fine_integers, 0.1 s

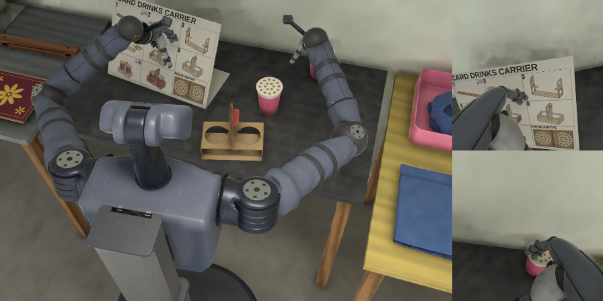R 739 -251 987, 16 38 -91, 93 -38 1, 80, tips 15 -1 125, 24 95 126, 6 94 126, -10 40 66, -22 39 60. L 621 149 1035, 6 -34 -94, -98 -17 0, 96, tips 15 12 123, 24 -106 124, 6 -106 125, -10 -40 66, -22 -39 60. Base. Camera -484 -321 2104, 57 16 -81, 21 -98 -4
73900,-25079,98725,-23760,-15956,-5224,8034,1486,-75,12494,2368,9517,12585,650,9401,12592,-1021,3979,6621,-2167,3943,5961,62083,14931,103499,22154,-18579,3848,9600,1534,1195,12278,2423,-10589,12391,605,-10642,12534,-993,-4022,6558,-2156,-3901,5964,0,0,0

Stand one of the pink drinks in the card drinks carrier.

77255,-29015,97634,-24522,-14536,-5981,9600,1489,-1199,12297,2363,10515,12386,647,10677,12494,-1025,3972,6614,-2103,3951,5904,62072,14937,103506,22149,-18578,3848,9600,1566,1183,12309,2453,-10575,12420,601,-10662,12531,-1001,-3973,6473,-2134,-3899,5966,-2,0,5
